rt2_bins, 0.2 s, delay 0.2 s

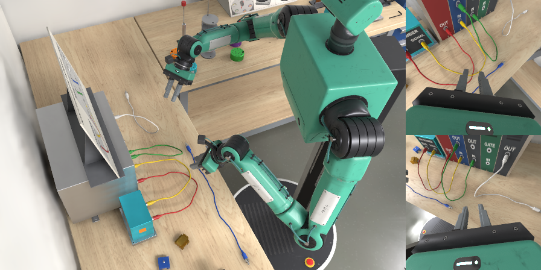R 512 -268 164, 43 46 -77, 73 -69 0, 25. L 457 28 128, 53 -35 -77, -55 -83 -1, 25. Base. Camera 611 824 1327, -13 -60 -79, -99 17 4

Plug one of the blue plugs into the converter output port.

0 121 120 131 128 129 142 198 127 99 115 127 126 97 197 128 128 128
